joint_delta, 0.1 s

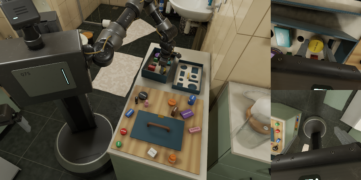R joints 131 19 -85 121 -84 43 -164, 371 -109 330, 0 0 -100, 0 -100 0, 110. L joints 54 139 -108 115 -41 8 -65, -44 655 46, 0 0 -100, 77 -64 0, 44. Torso joints 643. Camera 741 224 868, -62 18 -77, 28 96 0

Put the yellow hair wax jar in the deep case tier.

R500501500500500500500500 L505495491498503494500490
